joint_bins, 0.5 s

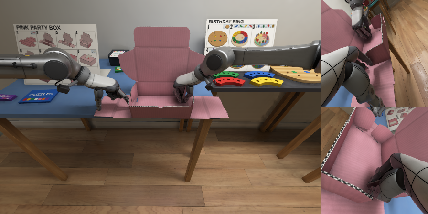R joints 93 61 -93 95 -71 39 155, 627 -100 819, 14 -8 -99, 37 93 -2, 0, tips 17 40 134, 25 53 134, 6 55 133, -11 56 131. L joints 93 80 -90 125 110 -36 -16, 564 191 839, 5 -5 -100, -33 94 -6, 73, tips 9 10 133, 16 -110 134, 7 -47 80, -11 -44 71. Torso joints 499. Base. Head 0 41. Camera 137 1 1206, 75 0 -66, 0 -100 0

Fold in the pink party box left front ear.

129 128 128 128 128 129 128 0 128 128 128 128 128 128 128 128 128 128 128 128 136 112 123 125 132 133 147 175 128 128 128 128 132 130 128 128 128 128 128 128 126 128 128 128 128 128
